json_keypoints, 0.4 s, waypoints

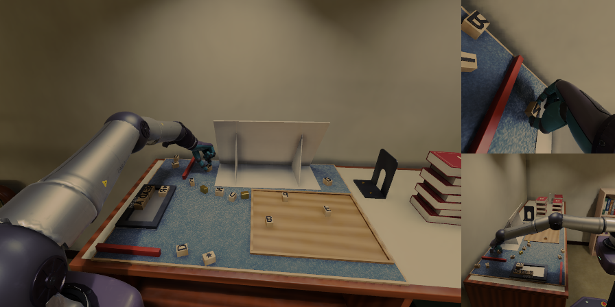R 827 -69 33, -12 -39 -91, 96 -29 0, 16, tips 15 24 125, 15 66 126, 6 43 74, -10 40 66, -21 39 59. Base. Camera -75 -257 544, 89 8 -44, 9 -100 -1
{"arm": {"points": [841.4, -22.2, 142.7, 810.0, -63.9, 33.2, 844.0, -74.1, 33.1], "thumb": [15.2, 24.0, 124.7], "index": [15.4, 65.8, 125.7], "middle": [6.2, 43.3, 73.5], "ring": [-9.7, 40.2, 65.7], "little": [-21.0, 38.7, 59.3]}, "base": [0.0, 0.0, 0.000]}

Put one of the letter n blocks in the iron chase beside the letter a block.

{"arm": {"points": [821.9, -8.9, 193.6, 805.2, -56.2, 84.1, 825.6, -58.9, 84.0], "thumb": [16.1, 37.9, 121.7], "index": [17.2, 53.5, 122.0], "middle": [6.2, 43.4, 68.4], "ring": [-9.7, 39.9, 60.5], "little": [-20.0, 39.2, 55.5]}, "base": [-0.1, -0.2, 0.000]}
